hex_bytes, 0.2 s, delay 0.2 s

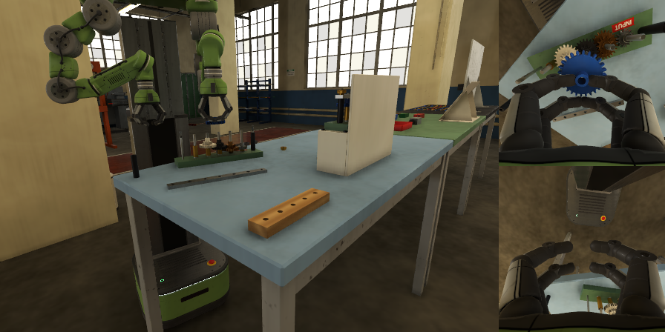R -422 136 1156, 0 100 0, 79 0 61, 22, tips 18 -19 131, 18 19 130, -18 19 130, -18 -19 130. L -124 108 973, -2 100 3, 100 2 7, 12, tips 18 14 130, 18 -14 131, -18 -6 130, -18 6 130. Base. Camera 1118, -1 27 96, 100 3 0

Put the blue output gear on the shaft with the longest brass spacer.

8037FC800800800800D2E8008008008008008008008008008008008007CE6E780D800800800FFF800800800800800800800800800800800800800800800
